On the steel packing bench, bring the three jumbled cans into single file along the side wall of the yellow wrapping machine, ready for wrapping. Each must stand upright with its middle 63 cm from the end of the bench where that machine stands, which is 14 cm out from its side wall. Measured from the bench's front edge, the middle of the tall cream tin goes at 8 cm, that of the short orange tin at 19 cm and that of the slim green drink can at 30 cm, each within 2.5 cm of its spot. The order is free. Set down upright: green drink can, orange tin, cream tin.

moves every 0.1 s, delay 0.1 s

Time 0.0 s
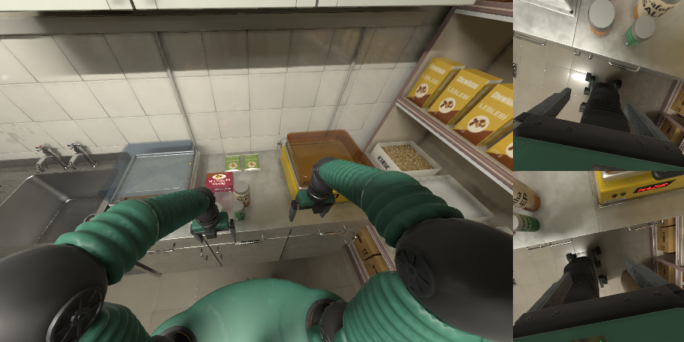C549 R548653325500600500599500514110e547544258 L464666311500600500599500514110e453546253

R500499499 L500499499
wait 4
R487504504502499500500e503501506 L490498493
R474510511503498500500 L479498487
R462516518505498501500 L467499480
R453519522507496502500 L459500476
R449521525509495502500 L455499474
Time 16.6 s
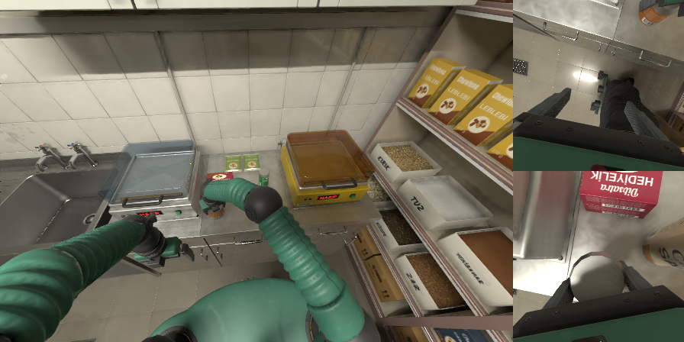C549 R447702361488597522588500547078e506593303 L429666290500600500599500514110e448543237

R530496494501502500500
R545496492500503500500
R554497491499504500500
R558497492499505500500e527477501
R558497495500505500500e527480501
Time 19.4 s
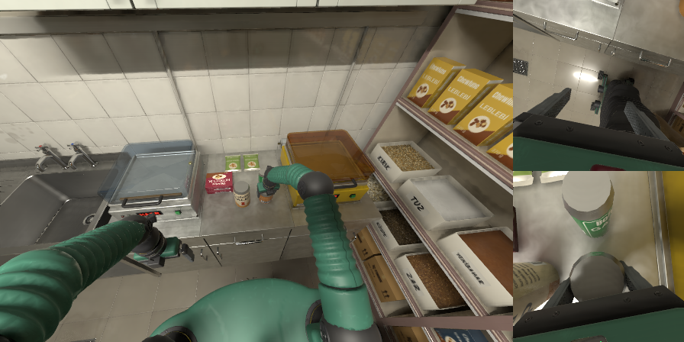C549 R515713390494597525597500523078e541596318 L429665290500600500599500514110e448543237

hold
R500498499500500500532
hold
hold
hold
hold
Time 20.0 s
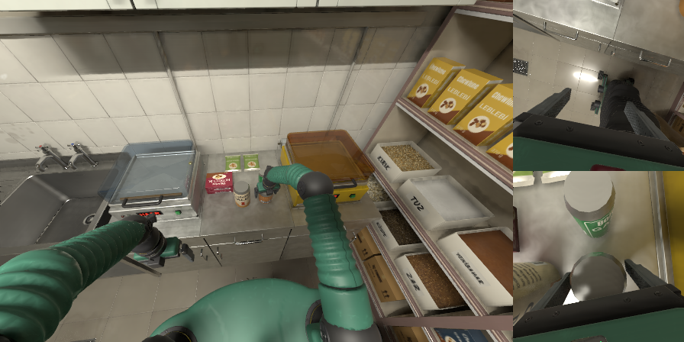C549 R515713390494597525597500523110e541596318 L429665290500600500599500514110e448543237

hold
hold
hold
R500484498
R500468499
R501452499
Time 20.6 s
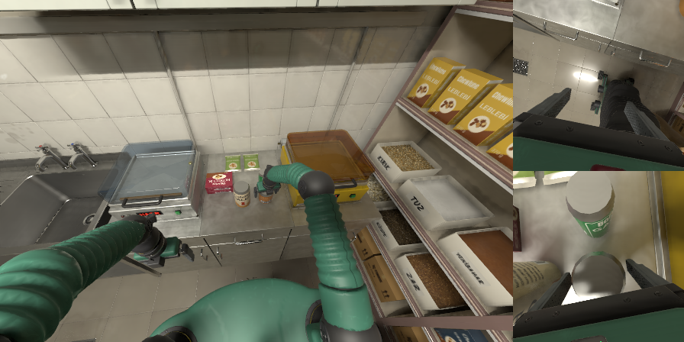C549 R514709390494597525597500523110e541594317 L429665290500600500599500514110e448543237

R501445498e510470487
R499440499e509471485
R497441499e505474485
R485447497e497479486
R471455494e488485489
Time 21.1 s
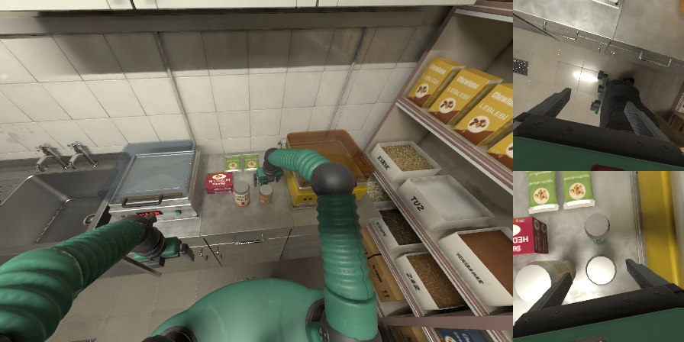C549 R514682390494596526597500523110e545579310 L429666290500600500599500514110e448543237

R456471491e478495494
R447487490e471504498
R443499490e468511501
R447504491e469514501
R462509493e477515503
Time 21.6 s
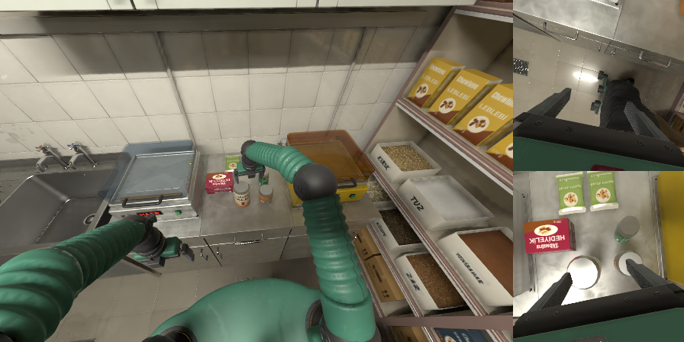C549 R489673386494597525597500523110e534577307 L429666290500600500599500514110e448543237

R479513495
R492509497
hold
hold
hold
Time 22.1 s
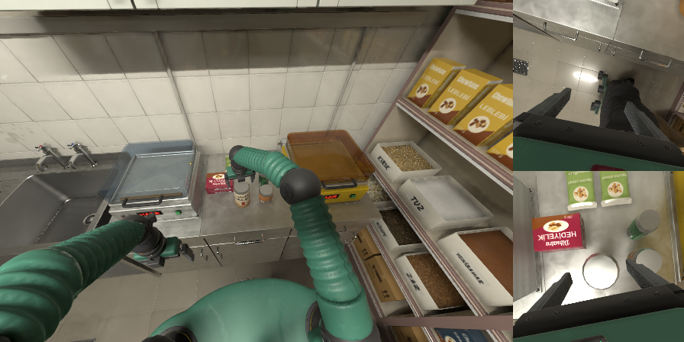C549 R481677385495597525597500523110e527581308 L429666290500600500599500514110e448543237

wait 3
R502499499
hold
hold
R502498499
hold
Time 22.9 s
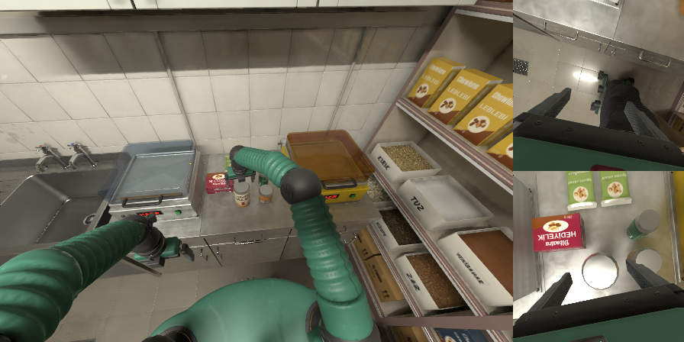C549 R481677385494597525597500523110e527581308 L429665290500600500599500514110e448543237

hold
R501509500
R501521500
R501533500
R501538500
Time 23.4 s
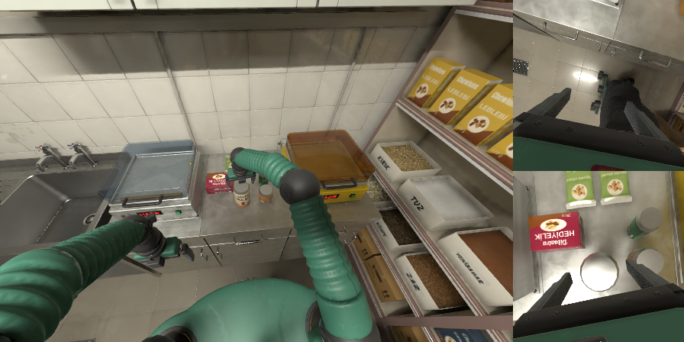C549 R481681385494597525597500523110e526583310 L429665290500600500599500514110e448543237

R500535499
R500529499
R501520499
R502513499
R501506499
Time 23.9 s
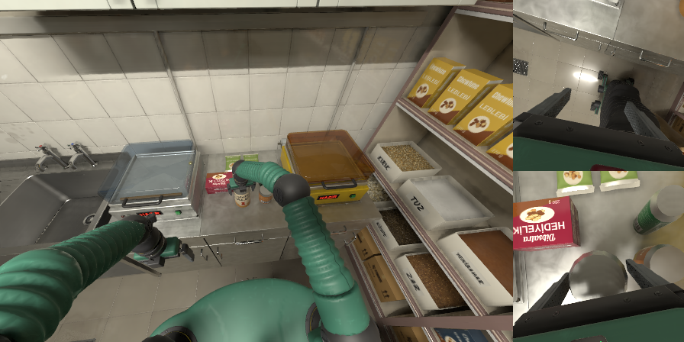C549 R481698385495597525597500523110e524592313 L429666290500600500599500514110e448543237

hold
hold
R501498498501500500460
hold
hold
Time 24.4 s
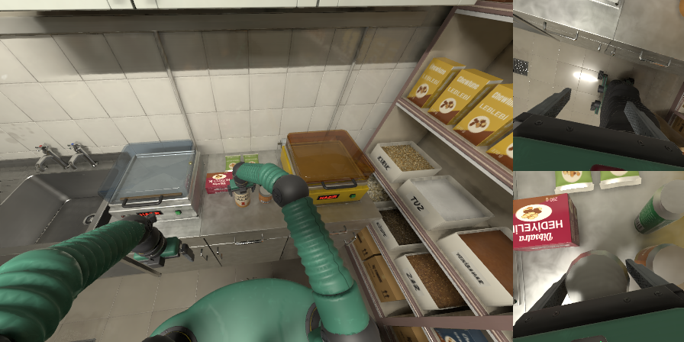C549 R481700385494597525597500523102e523593313 L429666290500600500599500514110e448543237

hold
hold
hold
R501487500
R501476500
R500467500
